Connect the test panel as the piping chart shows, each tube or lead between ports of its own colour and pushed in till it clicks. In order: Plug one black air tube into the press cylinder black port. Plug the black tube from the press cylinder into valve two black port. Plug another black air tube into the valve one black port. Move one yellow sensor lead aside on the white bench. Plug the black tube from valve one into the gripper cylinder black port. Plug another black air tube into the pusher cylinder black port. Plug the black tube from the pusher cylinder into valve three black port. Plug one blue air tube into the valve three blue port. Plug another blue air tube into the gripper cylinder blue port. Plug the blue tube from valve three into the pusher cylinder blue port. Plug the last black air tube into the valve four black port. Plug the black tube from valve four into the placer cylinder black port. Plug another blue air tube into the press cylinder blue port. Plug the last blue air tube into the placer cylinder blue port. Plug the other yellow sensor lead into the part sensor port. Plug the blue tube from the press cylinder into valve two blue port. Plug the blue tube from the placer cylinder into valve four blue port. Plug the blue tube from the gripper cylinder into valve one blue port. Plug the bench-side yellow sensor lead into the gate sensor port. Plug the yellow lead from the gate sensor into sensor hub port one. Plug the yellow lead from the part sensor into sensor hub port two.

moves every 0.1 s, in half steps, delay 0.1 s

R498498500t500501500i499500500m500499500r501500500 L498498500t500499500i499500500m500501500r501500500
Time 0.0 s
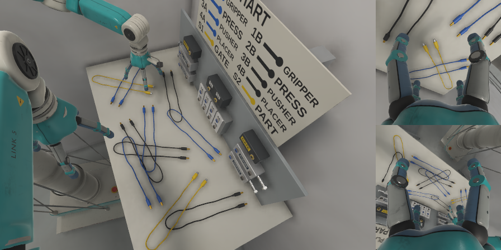C562 R447596288500600501475499597126t500427623i572500623m500572623r428500623e462548217 L466655388500600500524500403126t500573623i573500623m500427623r427500623e400594417

Rt500509500i491500500m500491500r509500500 L500496498500500498500t500491500i491500500m500509500r509500500
R496498504502498500500t500512500i488500500m500488500r512500500 L506494496498498496500t500488500i488500500m500512500r512500500
R495502510508496503500t500511500i489500500m500489500r511500500 L519496493497496488500t500489500i489500500m500511500r511500500
R497508516514494503500t500508499i490500499m500490499r510500499 L535500489494494477500t500492500i489500500m500511500r511500500
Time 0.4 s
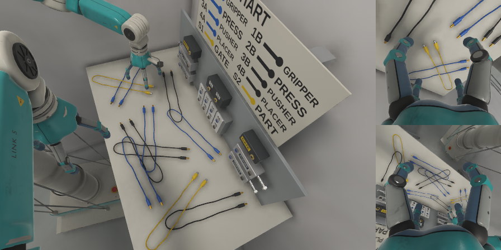C562 R447596289499600502474498597112t500437624i562500624m500562624r438500624e462549217 L467655388502600499525498403112t500563623i563500624m500437624r437500624e400594417

R500518522520492504500t500506500i489500500m500489500r511500500 L554502480489490467500t500494500i489500500m500511500r511500500
R502524530526490506500t500505500i489500500m500489500r511500500 L570502471481486456500t500495500i489500500m500511500r511500500
R503528536532488504500t500505500i488500500m500488500r512500500 L575498464476484448500t500495500i489500500m500511500r511500500
R503530540534488503500t500507500i489500500m500489500r511500500 L576488458472482446500t500494500i489500500m500511500r511500500
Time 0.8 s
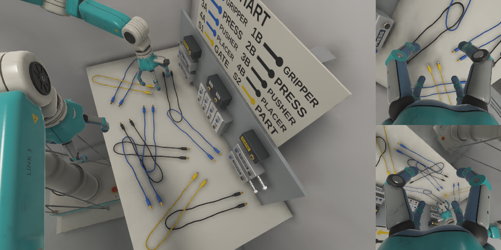C562 R447600295495598518469481593092t500445623i550500623m500550623r450500623e461554214 L481656383529595490531481407092t500555624i551500623m500449623r449500623e399597415

R503530540536488501500t500508500i489500500m500489500r511500500 L568478449464482445500t500492500i489500500m500511500r511500500
R505528539538490499500t500509500i488500500m500488500r512500500 L559472442458482447500t500491500i488500500m500512500r512500500
R505528537537492495500t500508500i488500500m500488500r512500500 L543464439452480452500t500491500i488500500m500512500r512500500
R505528535537492493500t500509500i487500500m500487500r513500500 L529458436445482458500t500492500i488500500m500512500r512500500
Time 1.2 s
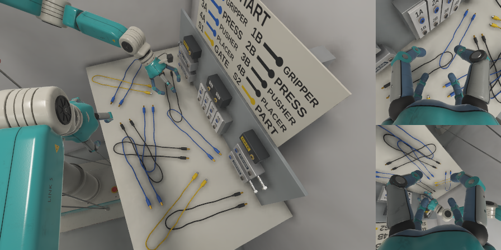C562 R449607304492590543462457582069t500455623i537500624m500537624r463500624e458565210 L496651371564572473528445422070t500546624i538500624m500462624r462500624e394605410

R503526532537494493500t500512500i487500500m500487500r513500500 L513456437441484465500t500488500i487500500m500513500r513500500
R504524528535496491500t500512500i494500500m500494500r506500500 L501456440436484471500t500488500i492500500m500508500r508500500
R502524526533496489500t500512500i494500500m500494500r506500500 L490452443432484477500t500487499i494500499m500506499r506500499
R500524524533498487500t500510499i498500499m500498499r502500499 L480452448429486484500t500489499i498500499m500502499r502500499
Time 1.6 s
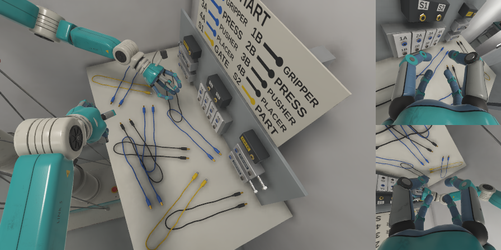C562 R450613312495576565455441567044t500468623i525500624m500525624r475500624e453576205 L499641358582537457519411459044t500532624i525500624m500475624r475500624e387614402

R496522522533500487500t500508497i484500494m500484494r516500494 L475456456431488491500t500491497i485500494m500515494r515500494
R492522519531502486500t500504500i498500500m500498500r502500500 L475460462434488495500t500497500i498500500m500502500r502500500
R491520513527504486500t500507498i490500496m500490496r510500496 L474462470438490499500t500494498i492500497m500508497r508500497
R487518509525506488500t500518492i479500487m500479487r521500487 L476466476444494500500t500483493i480500489m500520489r520500489
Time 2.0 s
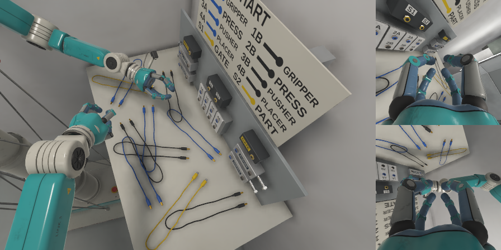C562 R450617317501561579449432553026t500477622i517500621m500517621r483500621e445587202 L495632350588512454516401504027t500523622i517500621m500483621r483500621e380620398

R485516509521508490500t500501500i499500500m500499500r501500500 L475470484442494503500t500499500i498500500m500502500r502500500
R485516509519508491500t500495503i511500505m500511505r489500505 L473468490435492507500t500493497i490500495m500510495r510500495
R486514505517510491500i515500507r485500507 L469464486429494508500t500509505i514500507m500486507r486500507
R486514499515514491500 L467464487425494510500m500488505
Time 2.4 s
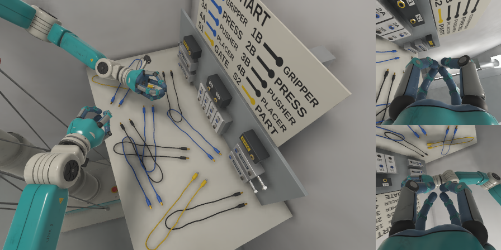C562 R448621319511546588446428544022t500481622i516500621m500516621r484500621e435598199 L489625346591492459517417554010t500514619i508500617m500491618r492500617e380616405

R488516497510516495500 L468468494423492512500
R492518495506520496500m500501500 L470470500421492514500
R499518492502524500500 L471474506423494516500
R505520484498528502500 L471480508423492516500
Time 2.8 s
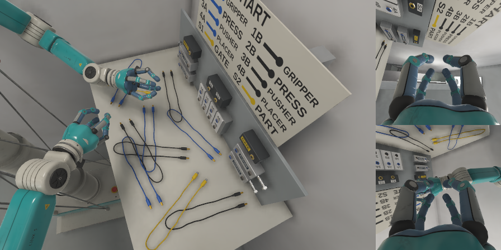C562 R447625318525539589449427546030t500478623i521500623m500522623r479500623e421610199 L483618345594481472520463591029t500522623i521500623m500479623r479500623e374621402

R512522475494532506500 L471486512422490518500
R517524467489536509500 L473490512422490520500
R521522464485536511500 L475496514424490522500
R521522460485532511500 L475504516424486524500
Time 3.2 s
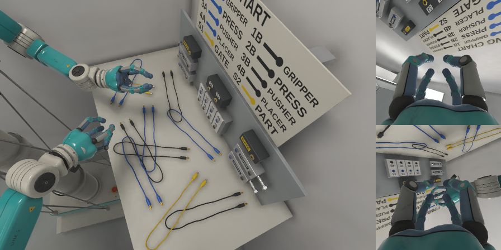C562 R450630313541544580464428559030t500478623i522500623m500521623r478500623e406618202 L478616348598483487516514598030t500522623i521500623m500479623r479500623e364626393

R522522456485530513500 L473514516428484528500
R520520453483530515500 L471522514433484533500e470508474
R516518453483530515500 L467530513441482538500e477504484
R512518451483528515500 L461538511447482542500
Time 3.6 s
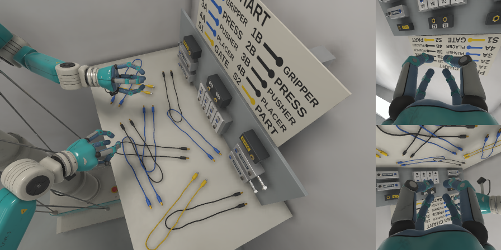C562 R455636302553559561489434574030t500478623i522500623m500521623r478500623e399622204 L471620352600505504493568573030t500522623i521500623m500479623r479500623e356629385

R510518447483528515500 L453546506454484549500
R508516446483526517500 L446552502464486555500
R504514446483526517500 L436550499475490558500
R500512446480524519500 L430548501485494559500
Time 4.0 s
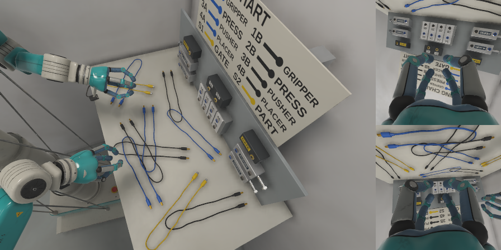C562 R457641290555572541512444582030t500478623i522500623m500521623r478500623e396623206 L461632353590544508458578546030t500522623i521500623m500479623r479500623e352630381

R496512446480524519500 L427542504495498558500
R494510447482522519500 L425534506504502556500
R490506451484520519500 L429526510508506553500
R489504457487516517500 L435518513511508545500
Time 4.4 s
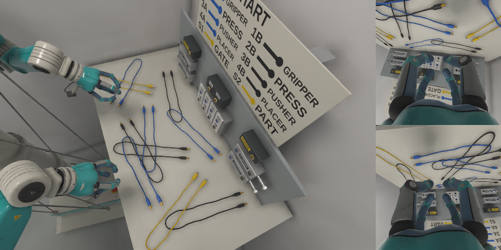C562 R456644278550584522533458584030t500478623i522500623m500521623r478500623e396623206 L444641354564577507429554545030t500522623i521500623m500479623r479500623e351630379

R491502465489512513500 L447510514511508535500
R492500475491508509500 L461504511508506527500
R495500486494506506500 L475502508505504516500
R499498492 L488500505503502508500
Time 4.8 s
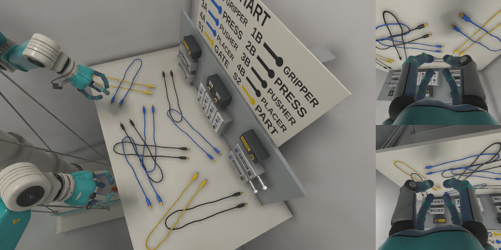C562 R454645271543589512543468584030t500478623i522500623m500521623r478500623e396623206 L433644357544589510421533552030t500522623i521500623m500479623r479500623e352630380

R498498496498500502500
hold
L500498500500500500500
hold
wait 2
